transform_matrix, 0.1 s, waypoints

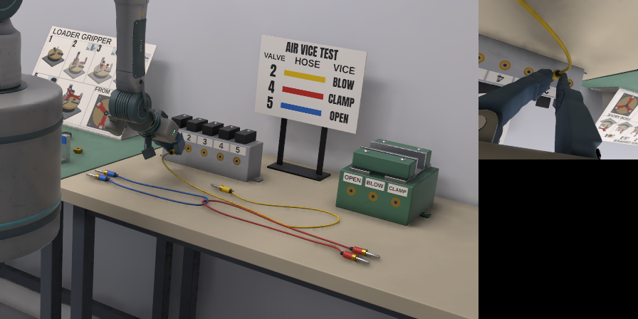R 684 128 64, 80 17 -57, -21 98 0, 12. Camera -696 -1135 607, 76 58 -29, 62 -78 9
matrix: -0.562 -0.206 0.801 0.684 -0.116 0.979 0.170 0.128 -0.819 0.002 -0.574 0.064; gripper: 0.012

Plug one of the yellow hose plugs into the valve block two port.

matrix: -0.560 -0.217 0.800 0.686 -0.125 0.976 0.177 0.127 -0.819 -0.001 -0.574 0.064; gripper: 0.007
